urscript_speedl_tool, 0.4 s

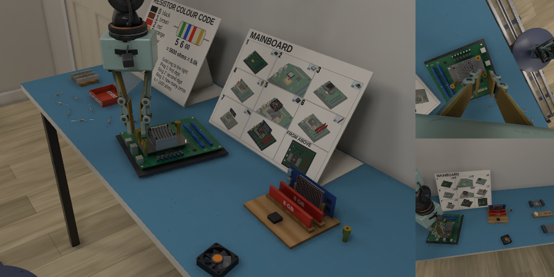R -185 542 985, 0 100 0, -100 0 5, 22. Camera 632, 0 51 86, 100 0 0

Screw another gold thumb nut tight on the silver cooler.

speedl(in_tool([0.001, -0.002, 0.000, -0.01, 0.02, -1.31]), a=5)
rq_move(223)
